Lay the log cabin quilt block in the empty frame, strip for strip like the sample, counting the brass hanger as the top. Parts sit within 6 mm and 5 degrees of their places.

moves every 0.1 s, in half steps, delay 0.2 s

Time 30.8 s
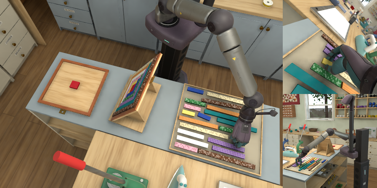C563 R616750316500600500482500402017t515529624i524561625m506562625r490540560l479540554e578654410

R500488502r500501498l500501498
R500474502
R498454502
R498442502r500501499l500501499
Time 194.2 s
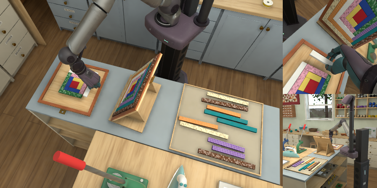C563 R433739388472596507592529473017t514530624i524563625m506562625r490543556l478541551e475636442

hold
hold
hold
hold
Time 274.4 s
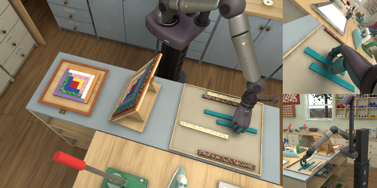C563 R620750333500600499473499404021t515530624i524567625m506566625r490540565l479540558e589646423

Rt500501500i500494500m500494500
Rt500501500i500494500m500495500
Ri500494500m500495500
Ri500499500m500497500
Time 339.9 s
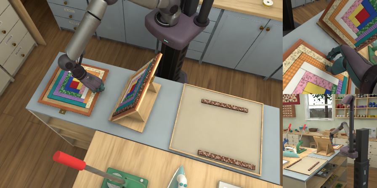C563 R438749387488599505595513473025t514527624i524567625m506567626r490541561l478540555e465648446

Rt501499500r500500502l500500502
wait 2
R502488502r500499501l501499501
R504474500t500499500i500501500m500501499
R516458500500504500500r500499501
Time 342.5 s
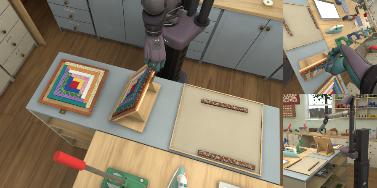C563 R516670373487597521520523405028t515525624i524568625m506569625r490540566l479539559e531600473

R649590482488534497500
R642602485487528495500
R638610489487524495500
R634614490485522494500
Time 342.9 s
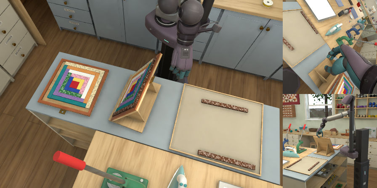C563 R542680369492598520499520402028t515525624i524568625m506569625r490540566l479539559e531600470

R632616492485518494500
R631618494485516494500
R629620496484514496500
R629622496484512496500
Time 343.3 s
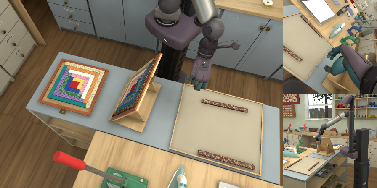C563 R564699366496599513486513402028t515525624i524568625m506569625r490540566l479539559e532603458

R627622495484510496500
R625620495486508497500
R619616497490506497500
R607604495492506497500e595572424
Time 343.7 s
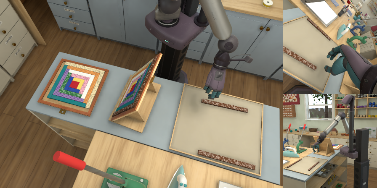C563 R585719364499600506480505402028t515525624i524568625m506569625r490540566l479539559e544609441

R591588498e581570438
R569568497496504500500e563558454
R550550499
R530528501
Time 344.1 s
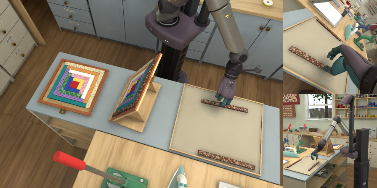C563 R604737363500600501477501403028t515525624i524568625m506569625r490540566l479539559e559620428

R514514501
hold
hold
hold
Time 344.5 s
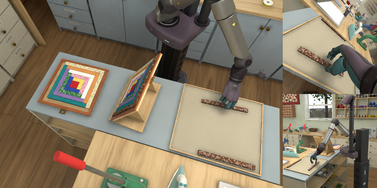C563 R611743363500600500476500403028t515525624i524568625m506569625r490540566l479539559e565626424

hold
hold
R498498502
R496498502
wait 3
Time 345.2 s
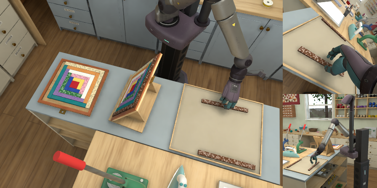C563 R610744363500600500476500403028t515525624i524568625m506569625r490540566l479539559e565626424

hold
R500514502
R500528502
R500536502
R498530500
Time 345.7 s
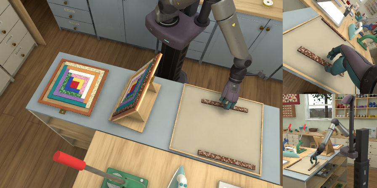C563 R610745363500600500476500403028t515525624i524568625m506569625r490540566l479539559e565626424

R498522502
R498516502
R500508502
hold
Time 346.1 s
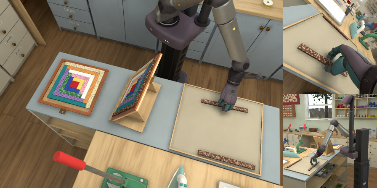C563 R610750363500600501476500403028t515525624i524568625m506569625r490540566l479539559e568629422

hold
Rt500505500i500495500m500496500
hold
Rt500505500i500495500m500496500
Rt500505500i500494500m500496500
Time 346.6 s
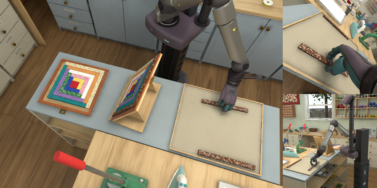C563 R610751363500600500476500403026t515526624i524567625m506568625r490540566l479539559e568630422

Rt500499500i500499500m500496501
Rt500502499i499498499m499500500
Rt500507498i499497499m500499499
Rt501512497i499495499m500498498r500500497l500500498
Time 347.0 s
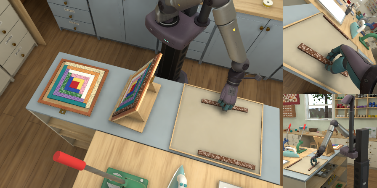C563 R610751362500600500476500403019t515529625i524563626m506563626r490540566l479539559e568630422

Rt501513496i499494498m500496498
Rt501512497r500500497l501500497
Ri499493498m500495498r500500497
R498494502l501501498
R498488502r500500497l500500498
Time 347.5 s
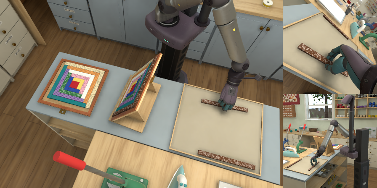C563 R610751363500600500476500403017t515531624i524563625m506564625r490540563l479539557e568630422

R500472502
R500454502r500500497l500500498
R500442502
R498438502
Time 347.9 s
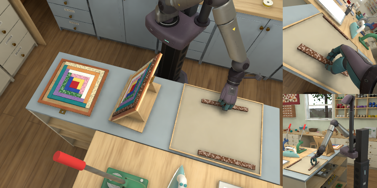C563 R610749363500600501476500403017t515531624i524563626m507563625r490540560l479539555e568629422

R498448502r499501498l500501498
R498466502
hold
Rr500502499l500501499
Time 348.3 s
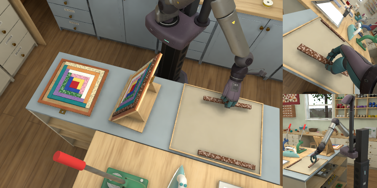C563 R610740363500600500476500403017t515531624i524563626m507563625r490540558l479540553e564624426

hold
hold
R488478503
R474458503
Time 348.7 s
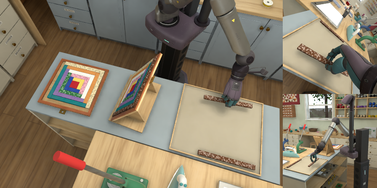C563 R610738363500600500476500403017t515531624i524563626m507563625r490543556l478541551e563623426

R451428505
R433406505
R417384507
R405372508
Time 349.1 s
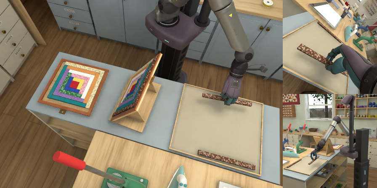C563 R606731363500600500476500403017t515531624i524563626m507563625r490543556l478541551e560619429

R394366509500502500500
R389366508
R382370510
R378374509502500500500
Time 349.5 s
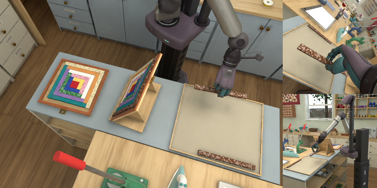C563 R590710364500600500475500403017t515531624i524563626m507563625r490543556l478541551e546608443

R374380509
R370386508
R364392508502500500500
R358398507
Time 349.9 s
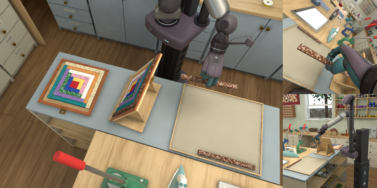C563 R570690365501600501475501403017t515531624i524563626m507563625r490543556l478541551e537601461

R352406508
R346418508502500498500
R342428507
R336442507
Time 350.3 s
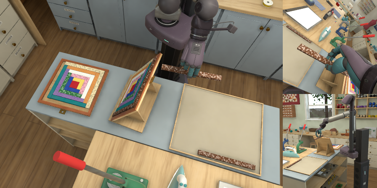C563 R547674366501600502474502403017t515531624i524563626m507563625r490543556l478541551e535600476

R332456506500502500500
R328470506
R326488506
R327502504502500500500t503512497
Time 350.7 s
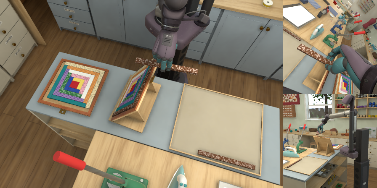C563 R520665366502600502474503404017t515531624i524563626m507563625r490543556l478541551e536600480

R327520504
R329534502502502500500
R333550502
R339564501
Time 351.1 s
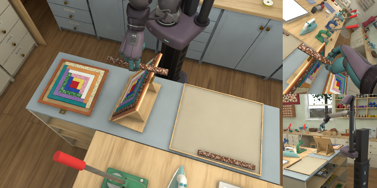C563 R492665366502600503474504404017t516531624i524563626m507563625r490543556l478541551e532600473

R345576502
R351586500
R357594499500502500500
R361602499t501512497m499496499
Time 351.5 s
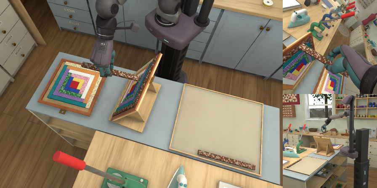C563 R465676366502600504473504404017t516531625i524563626m507563625r490543556l478541551e521603462

R367610498
R371616498
R378622497500500500500
R384626498
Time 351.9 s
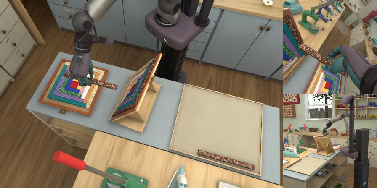C563 R442693365503600504472505404017t516531625i524563626m506563625r490543556l478541551e505610452

R388630496
R392632495500502500500
R398632493
R406628494
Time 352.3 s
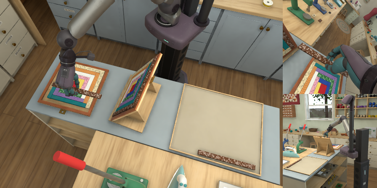C563 R423714364503600505472506404017t516531625i524563626m506563625r490543556l478541551e488623444

R420616496
R432600497
R450578497t500511496
R464558498500500502500
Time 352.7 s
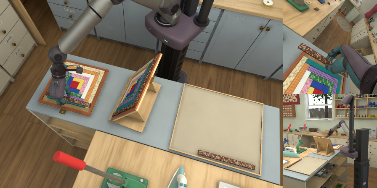C563 R408735363504600505472506404017t516531625i524563626m506563625r490543556l478541551e473642439

R480534500
hold
hold
hold
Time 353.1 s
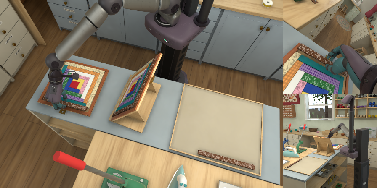C563 R402744362503600505472506404017t515531624i524563626m506563625r490543556l478541551e467653437

hold
hold
hold
R504498502
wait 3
R502508500500500502500
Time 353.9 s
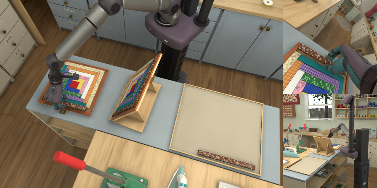C563 R402745362503600505472506404017t514531624i524563626m506563625r490543556l478541551e467654437

R502516500502502504500
R502522500
R502520502
R501514506
R503506508
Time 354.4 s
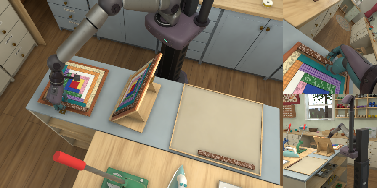C563 R402747362502600506471506404017t514531624i524563626m506563625r490543556l478541551e467654436

R503500510
R503498510
R502500504510500497500
R502502500519500494500
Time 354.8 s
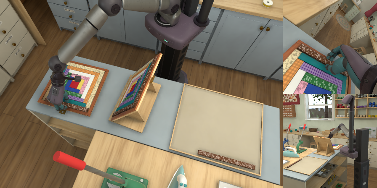C563 R402749363501600506471506405017t514531624i524563626m506563625r490543556l478541551e467654437

R502502496519500494500
Rt501508498i500495498
Rt500503500i500498500m500499500
R500498502t500499500i500501500m500501500
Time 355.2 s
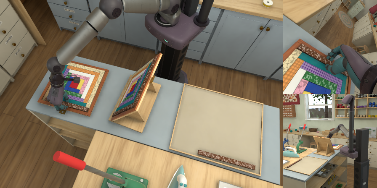C563 R402749363504599513471514405017t514531624i524563626m506563625r490543556l478541551e468657433

Rt500497500i499503500m500503500
Ri500504500m500504500
Ri500503500m500503500
Rt500499500i500502500m500501500r500498502l500499502
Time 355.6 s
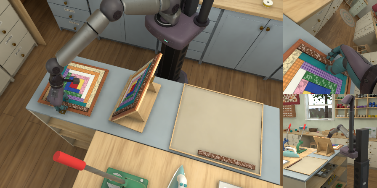C563 R402749363504599515471516406020t514529624i524564626m506565625r490543556l478541551e468658432

Ri500502500
Ri500502500r500499502
Rr500500501l501500501
Rr500501501
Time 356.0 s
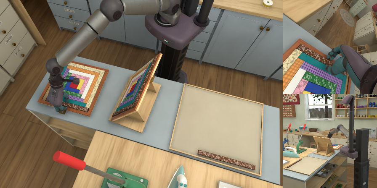C563 R402749363504599515471516406024t514527624i523567625m506567625r490541557l478541552e468658432

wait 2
R502486502
R504476500m500499500
R519464496i500499500r500500502l500500502
R539458488t501500500r500499504l500498503
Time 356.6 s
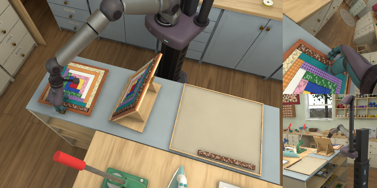C563 R402748363504599515471516406025t514527624i524568625m506567625r490542559l479541553e468658432

R565446479r500499505
R588430471m500501500r500499505l501499503
R608414463498498500500r500500502
R621404461r500500502
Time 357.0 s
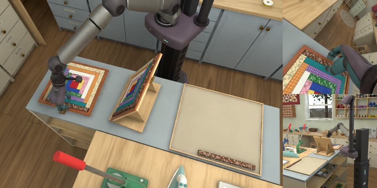C563 R409741361504599515471516406024t515527624i523567625m506566625r490541563l478539556e472651432

R627398457l500500502
R629394457498500500500
R629392457498500502500
R627390459
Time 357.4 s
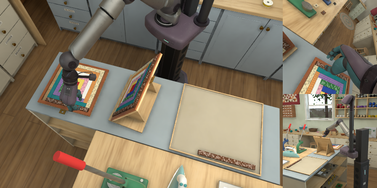C563 R428726354504599514472515405025t515527624i523567625m506567625r490541566l479539559e484635432

R625388461498500500500
R625386461496500500500
R623384461
R621382461496500500500
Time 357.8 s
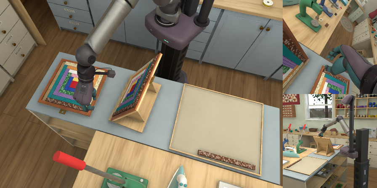C563 R449708346503599513471513405025t515527624i523567625m506567625r490541566l479539559e500622433

R621382461
R619382462496500502500
R625388461
R631400460496498502500
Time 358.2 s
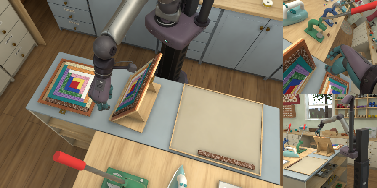C563 R469689339503599510471511405025t515527624i523567625m506567625r490541566l479539559e513615436

R642434455
R648472451496498500500
R650518450496500500500
R646550451496500502500e561512472
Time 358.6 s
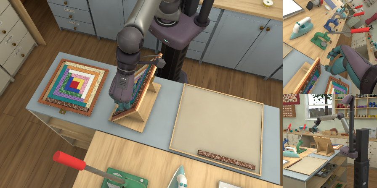C563 R491675332502600508472509404025t515527624i523567625m506567625r490541566l479539559e523611438

R642576455496500502500e562518464
R639586457e563524460
R635594458496500502500e563530456
R633596458494500499500e566538451
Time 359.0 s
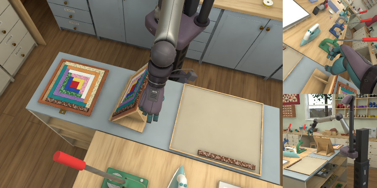C563 R514683323501600506472507404025t515527624i523567625m506567625r490541566l479539559e533613434

R633598458e570544449
R633598458496498502500e572552447
R635596456496498502500
R635596456496500502500
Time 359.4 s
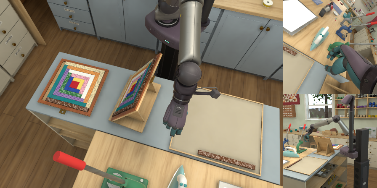C563 R536699315502600504472505404025t515527624i523567625m506567625r490541566l479539559e543618426

R635596456496500502500
R635594458
R635594458496500500500
R633592458496500500500
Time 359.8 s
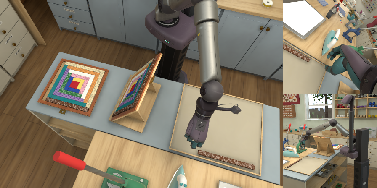C563 R559715307500600503472503404025t515527624i523567625m506567625r490541566l479539559e556629417

R631592458496500500500
R627588459
R614578464496500500500
R598564470
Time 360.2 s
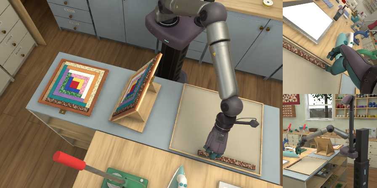C563 R581731300500600502472502404025t515527624i523567625m506567625r490541566l479539559e568645410

R577548478
R556536484
R535522492498498500500
hold
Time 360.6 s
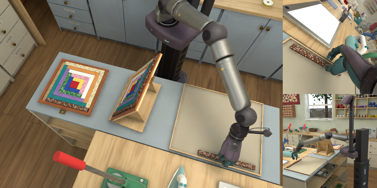C563 R596741294500600501472501404025t515527624i523567625m506567625r490541566l479539559e575665404

hold
hold
hold
hold
hold
